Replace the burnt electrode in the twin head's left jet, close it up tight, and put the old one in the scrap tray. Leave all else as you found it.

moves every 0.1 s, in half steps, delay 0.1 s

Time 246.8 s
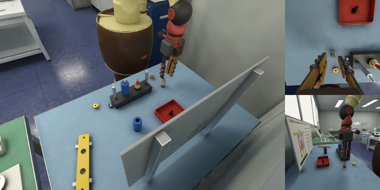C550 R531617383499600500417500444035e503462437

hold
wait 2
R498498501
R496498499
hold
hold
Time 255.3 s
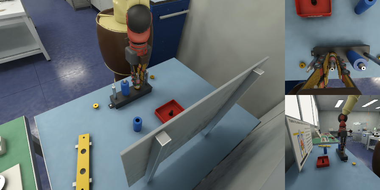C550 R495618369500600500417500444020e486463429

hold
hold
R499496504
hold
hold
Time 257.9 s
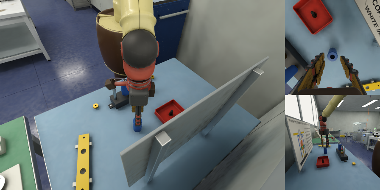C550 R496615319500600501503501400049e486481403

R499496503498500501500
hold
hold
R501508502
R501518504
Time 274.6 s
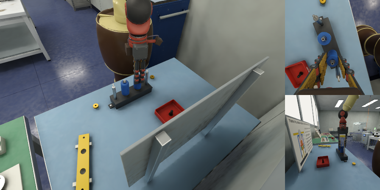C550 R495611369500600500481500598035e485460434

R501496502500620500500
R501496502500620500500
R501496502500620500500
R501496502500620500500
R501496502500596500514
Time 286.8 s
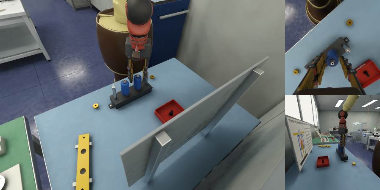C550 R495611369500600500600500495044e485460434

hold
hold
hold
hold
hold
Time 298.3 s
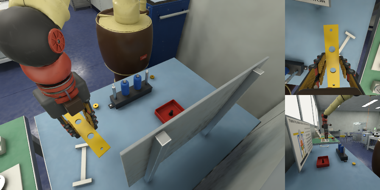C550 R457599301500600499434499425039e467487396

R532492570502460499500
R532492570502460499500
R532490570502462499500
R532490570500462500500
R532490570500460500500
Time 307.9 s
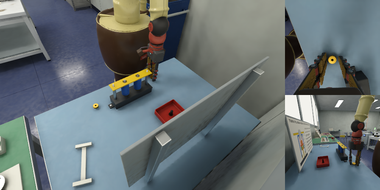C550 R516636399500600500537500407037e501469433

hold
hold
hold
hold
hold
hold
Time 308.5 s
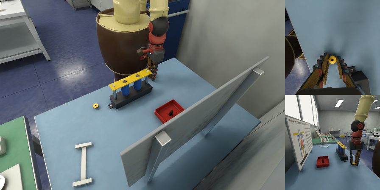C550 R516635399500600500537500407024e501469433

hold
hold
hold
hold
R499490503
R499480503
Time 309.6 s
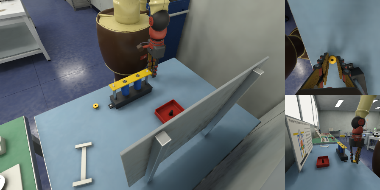C550 R516629399500600500537500407023e499465438

hold
hold
hold
R499482503
R499464503
R501438502
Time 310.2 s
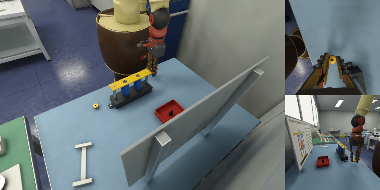C550 R516628399500600500537500407023e498463439

R499422503
R499406496
R495402489
R487406471
R477418453
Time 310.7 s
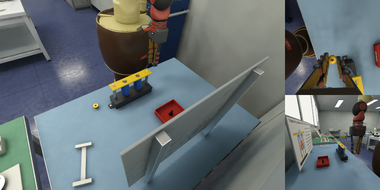C550 R516608398500600499537499407023e491453453

R468442430
R464464417500500500500
R465490421
R472506436
R480518462
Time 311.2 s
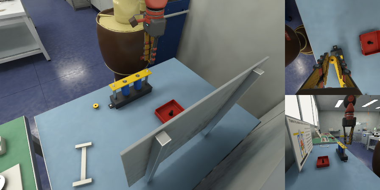C550 R509595382501600501537500407023e487451451

R491520484
hold
R501502504
hold
hold
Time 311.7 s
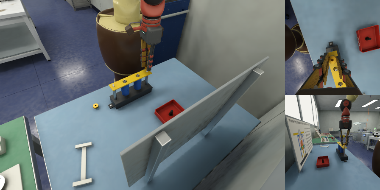C550 R506599377500600500537500407023e487453446

hold
R499504503
R499508503
R499512503
R498512501
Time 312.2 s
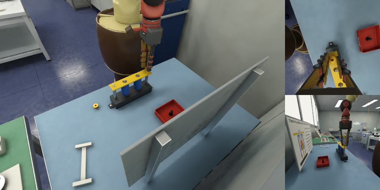C550 R506601377500600500537500407023e488454445

R499512503
R499510503
R499506503
hold
hold
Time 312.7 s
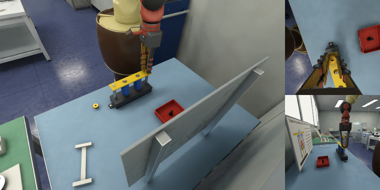C550 R506603377500600500537500407023e488455443

R499502503500542500500
R499502503500584500500
R499502503500610500500
R499502503500612500500
R499502503500612500500
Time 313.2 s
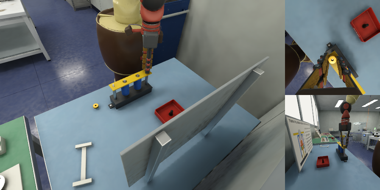C550 R506603377500600500492500400023e488455443

R499502503500612500500
R501502502500612500500
R501502502500612500500
R501502502498612501500
R501502502500612500500
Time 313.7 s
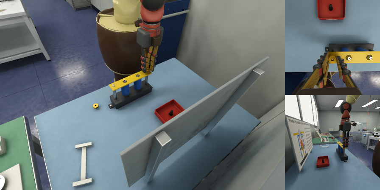C550 R506603377500600500414500449023e488455443

R501502502500612500500
R501502502500612500500
R501502502500612500500
R501502502500612500500
R501502502500612500500
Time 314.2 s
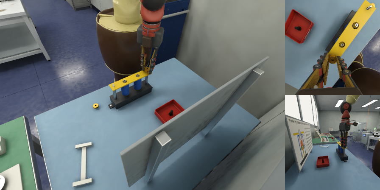C550 R507603377500600500409500541023e488455443

R500502500500612500500
R500502500500612500500
R500502500500612500500
R500500500500612500500
R498500501500612500500
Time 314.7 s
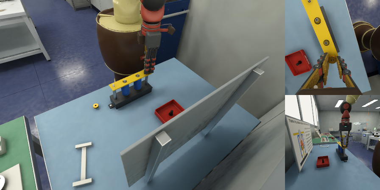C550 R507603377500600500482500598023e488455443

R498500501500612500500
R498498501500612500500
R498498501500612500500
R498498501500606500514
R499498503500568500509
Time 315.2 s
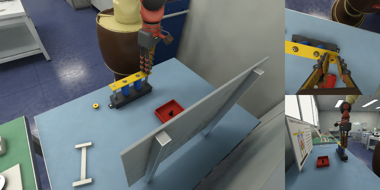C550 R507603377500600500570500571023e488455443

R499498503500528500500
hold
hold
hold
R501496502500492500500
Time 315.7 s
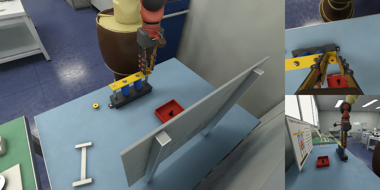C550 R507604377500600500589500546032e488455443

R499496503500454500500
R499496503500410500500
R499496503500386500500
R499496503500380500500
R499498503500380500500
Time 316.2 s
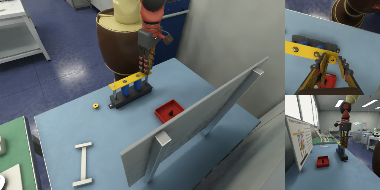C550 R506603377500600500555500584032e488455443

R499498503500380500500
R501498502500380500500
R501496502500380500500
R499496503500380500500
R499496503500380500500
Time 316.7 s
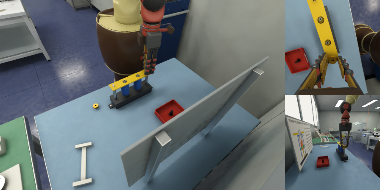C550 R507604377500600500455500590032e488455443

R499498503500380500500
R499498503500380500500
R499498503500380500500
R499496503500380500500
R501496502500380500500
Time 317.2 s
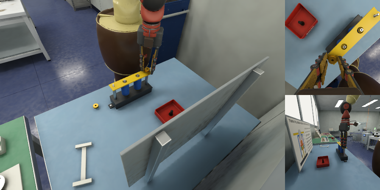C550 R506604377500600500400500507032e488455443

R501496502500380500500
R501498502500380500500
R499498503500380500500
R499498503500380500500
R498496501500380500500
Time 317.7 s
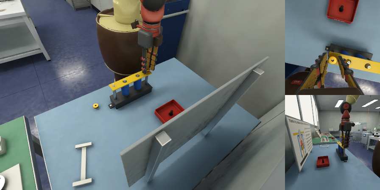C550 R507604377500600500444500417032e488455443

R499496503500380500500
R501496502500380500500
R501498502500380500500
R501498502500380500500
R499496503500380500500
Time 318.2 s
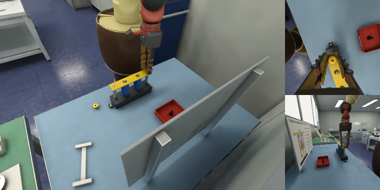C550 R507604377500600500543500410032e488455443

R499496503500380500500
R499496503500380500500
R499498503500388500500
R501498502499426498500
hold
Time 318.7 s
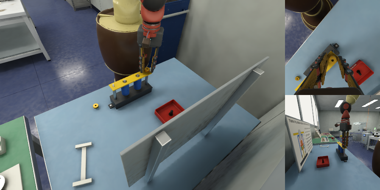C550 R506604377500600500600500491032e488455443

R499496503
R499496503500500500500
hold
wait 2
R499496503498500501482
hold
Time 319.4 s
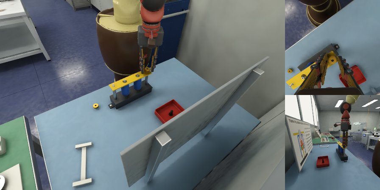C550 R507604377500600500600500504032e488455443

R499496503500500500500
hold
hold
hold
hold
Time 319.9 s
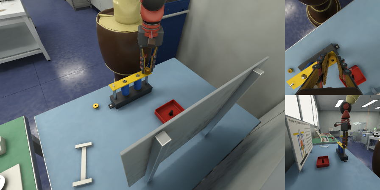C550 R507603377500600500600500504024e488455443

hold
hold
hold
R499498503500508500500
R499498503500546500500
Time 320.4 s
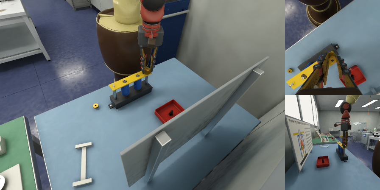C550 R507603377500600500600500504023e488455443

R499498503500590500500
R499498503500614500500
R499498503500620500500
R499498503500620500500
R499498503500620500500
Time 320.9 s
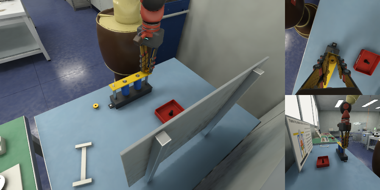C550 R507604377500600500578500438023e488455443

R499498503500620500500
R499498503500620500500
R499498503500620500500
R499498503500620500500
R499498503500620500500
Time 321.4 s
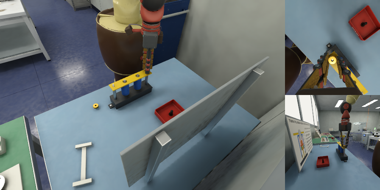C550 R506604377500600500486500401023e488455443

R499498503500620500500
R499498503500620500500
R499498503500620500500
R499498503500622500500
R499498503500622500500
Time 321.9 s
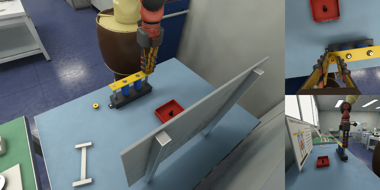C550 R506604377500600500407500462023e488455443

R501498502500620500500
R501498502500620500500
R501498502500620500500
R501498502500620500500
R501498502500620500500
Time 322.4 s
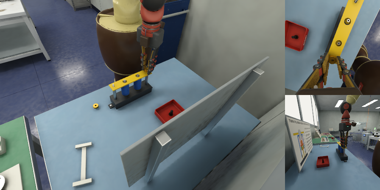C550 R506604377500600500415500553023e488455443

R501498502500620500500
R501498502500620500500
R501498502500620500500
R500498500500620500500
R500498500500620500500
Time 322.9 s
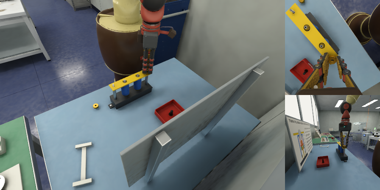C550 R506604377500600500513500599023e488455443

R498498501500620500500
R498498501500614500514
R498498501500574500509
R498498501500532500500
hold
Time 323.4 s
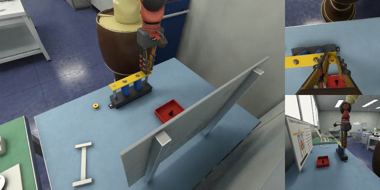C550 R507604377500600500586500551023e488455443

hold
R499496503
R499496504500490500500
R501496504498452501500
R501496502500410500500
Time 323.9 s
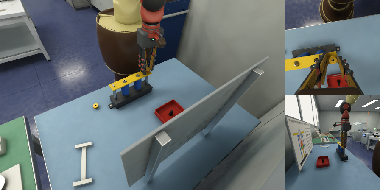C550 R506604377500600500588500548032e488455443

R501496502500386500500
R498498501500382500500
R499498503500380500500
R499496503500380500500
R499496503500380500500
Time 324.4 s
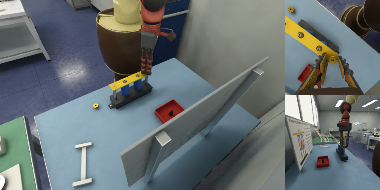C550 R506604377500600500517500599032e488455443

R499496503500380500500
R499498503502380499500
R501498502502380499500
R501498502500380500500
R499496503500380500500
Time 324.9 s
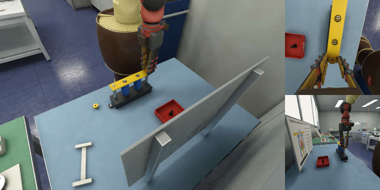C550 R506604377500600500430500572032e488455443

R499496503500380500500
R498496501500380500500
R501498502500380500500
R499498503500380500500
R499498503500380500500
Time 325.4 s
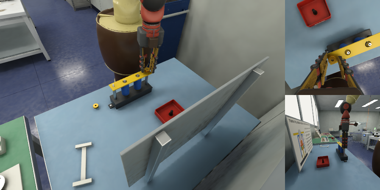C550 R506604377500600500406500466032e488455443

R499496503500380500500
R501496502500380500500
R501496502500380500500
R501498502500380500500
R499498503500380500500
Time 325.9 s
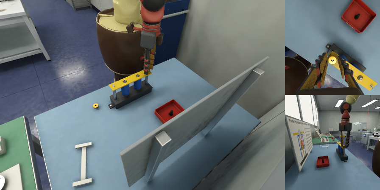C550 R506604377500600500482500402032e488455443

R499496503500380500500
R499496503500380500500
R501496502500380500500
R501498502500380500500
R499496503500380500500
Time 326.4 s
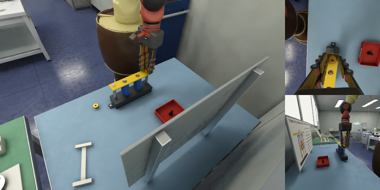C550 R506604377500600500576500435032e488455443

R499496503500388500500
R499496503500426500500
R499498503500468500500
hold
hold
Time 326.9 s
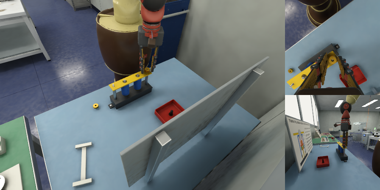C550 R506604377500600500600500504032e488455443

hold
R501496502499502498482
hold
R499496503500500500500
hold
hold
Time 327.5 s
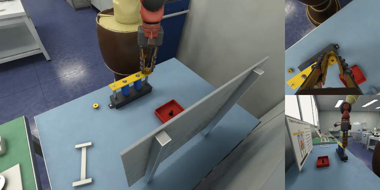C550 R506604377500600500600500504025e488455443

hold
hold
hold
R498498501500524500500
R498498501500570500500
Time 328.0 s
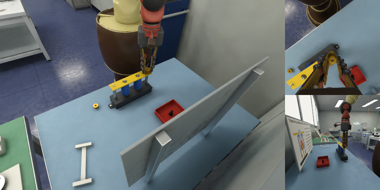C550 R507604377500600500600500504023e488455443

R498498501500606500500
R498498501500620500500
R499498503500620500500
R499498503500620500500
R499498503500620500500
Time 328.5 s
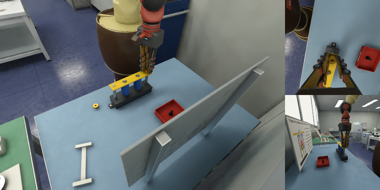C550 R507604377500600500571500430023e488455443

R499498503500620500500
R499498503500620500500
R499498503500620500500
R499498503500620500500
R499498503500620500500
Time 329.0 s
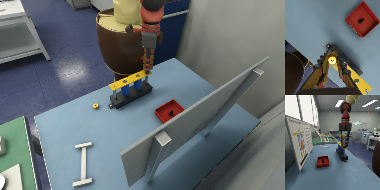C550 R506604377500600500475500403023e488455443

R499498503500620500500
R499498503500620500500
R499498503500620500500
R501498502500620500500
R501498502500620500500
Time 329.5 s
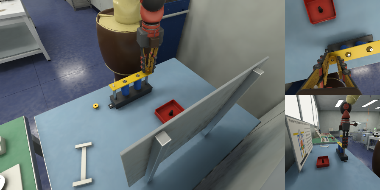C550 R506604377500600500404500472023e488455443

R501498502500620500500
R501498502500620500500
R501498502500622500500
R501498502500622500500
R501498502500620500500
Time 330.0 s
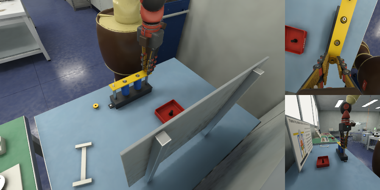C550 R506604377500600500428500569023e488455443

R501498502500620500500
R501498502500620500500
R501498502500620500500
R500498500500620500500
R500498500500620500500
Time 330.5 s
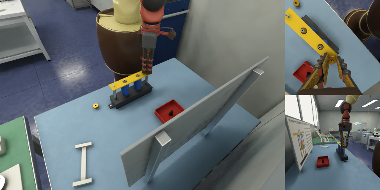C550 R506604377500600500523500597023e488455443

R500498500500620500500
R500498500500596500514
R498498501500552500509
hold
hold
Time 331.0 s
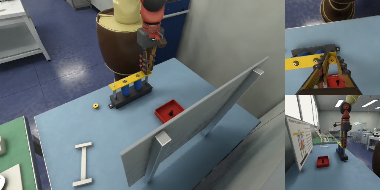C550 R507604377500600500588500547023e488456443

hold
R499496503
R499496504500474500500
R501496502500430500500
R501496502500396500500
